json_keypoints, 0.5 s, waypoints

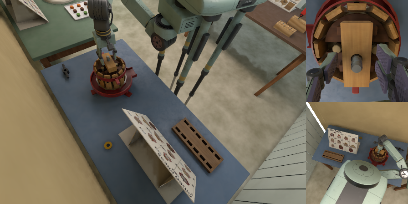R 552 -7 245, 0 0 -100, 100 1 0, 56. Base. Camera 695 585 840, -33 -39 -86, -87 48 12
{"arm": {"points": [551.4, -7.2, 364.6, 513.8, -7.0, 244.5, 589.8, -6.6, 244.8]}, "base": [0.0, 0.0, 0.000]}

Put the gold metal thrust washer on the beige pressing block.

{"arm": {"points": [592.3, 75.7, 383.9, 551.7, 75.6, 263.8, 633.4, 76.1, 264.0]}, "base": [-0.1, 0.0, 0.000]}
